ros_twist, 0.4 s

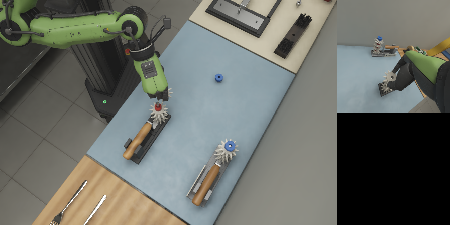R 375 -354 176, 11 7 -99, 56 -83 0, 17, tips 15 23 125, 15 68 126, 7 44 66, -10 41 58. Base. Camera 515 -679 916, -13 34 -93, 95 32 -1

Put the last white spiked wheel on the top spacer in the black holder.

twist: {linear: {x: -0.018, y: -0.058, z: -0.010}, angular: {x: 0.00, y: -0.01, z: -0.34}}
gripper: {position: 0.003}
thumb: {thumb_x: 0.000, thumb_y: 0.000, thumb_z: 0.000}
index: {index_x: 0.000, index_y: 0.000, index_z: 0.000}
middle: {middle_x: 0.000, middle_y: 0.000, middle_z: 0.000}
ring: {ring_x: 0.000, ring_y: 0.003, ring_z: -0.003}
cmd_vel: {linear: {x: 0.000, y: 0.000}, angular: {z: 0.000}}
